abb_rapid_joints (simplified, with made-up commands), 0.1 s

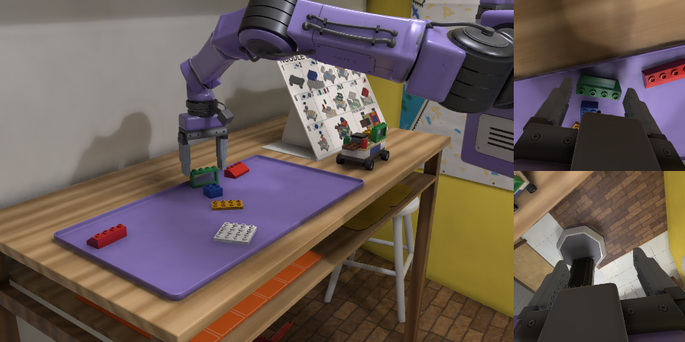R joints 161 56 43 116 -16 -112 82, 401 -257 303, 0 0 -100, 0 -100 0, 94. L joints 111 47 40 67 -39 -79 29, 590 431 50, 0 0 -100, -1 -100 0, 76. Torso joints 705. Camera -408 861 424, 82 -47 -34, -49 -87 0
T_ROB_R: MoveAbsJ [161.0,56.4,43.0,116.2,-16.2,-112.4,81.7], v10, fine, tool0;
T_ROB_R: g_MoveTo 94.0;
T_ROB_L: MoveAbsJ [111.5,46.7,40.2,66.5,-38.7,-79.0,29.0], v10, fine, tool0;
T_ROB_L: g_MoveTo 76.1;
Set_torso [705.0];

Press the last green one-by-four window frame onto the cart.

T_ROB_R: MoveAbsJ [161.0,56.4,43.0,116.2,-16.3,-112.4,81.7], v10, fine, tool0;
T_ROB_L: MoveAbsJ [109.9,47.3,42.2,66.3,-40.3,-79.0,29.4], v80, fine, tool0;
